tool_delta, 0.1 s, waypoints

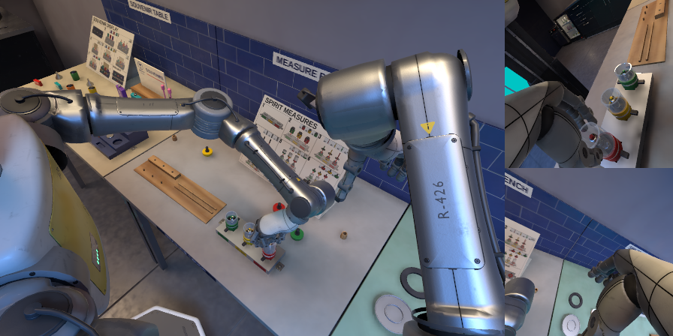R 202 392 354, 0 100 0, 87 0 49, 104, tips 9 -10 133, 25 112 135, 7 113 135, -11 113 131. L 56 783 460, 0 100 -2, 99 0 12, 33, tips 14 -25 134, 26 -73 136, 6 -74 135, -11 -47 60. Base. Camera 892, 0 72 70, 100 -1 0

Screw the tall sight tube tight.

R501500500500500500500t500500500 L501500500502502600486t501477494i498513497m500511496r500500500 B500500500
